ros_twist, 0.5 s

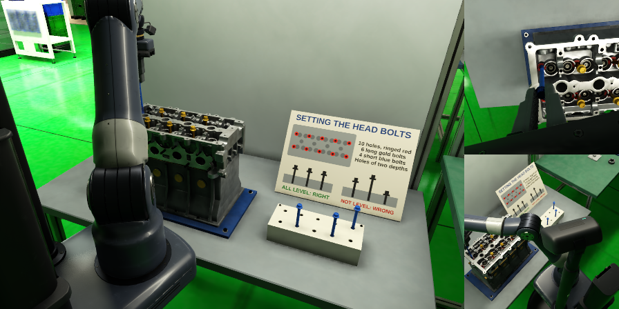R 443 385 399, 0 0 -100, 41 -91 0, 12. Base. Camera -267 -494 718, 71 51 -48, 58 -81 1

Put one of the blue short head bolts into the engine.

twist: {linear: {x: -0.001, y: 0.000, z: -0.059}, angular: {x: 0.00, y: 0.00, z: 0.00}}
gripper: {position: 0.000}
cmd_vel: {linear: {x: 0.000, y: 0.000}, angular: {z: 0.000}}
